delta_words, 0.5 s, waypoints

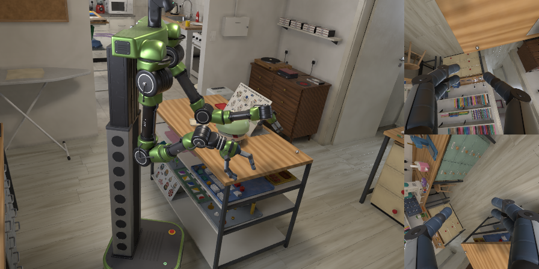R 242 764 1142, 60 78 -17, -78 62 6, 72, tips 0 -45 146, 12 44 147, -12 44 147. L 534 836 1759, 64 71 30, -22 -20 95, 42, tips 0 30 145, 12 -29 146, -12 -29 147. Base. Camera 1093, 4 47 88, 100 -9 0

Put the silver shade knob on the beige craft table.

R right 0t500500500i500500500m500500500 L left 9 away 39 tipaway 1 ccw 2 open 1t500501500i500500500m500500500 B499494482
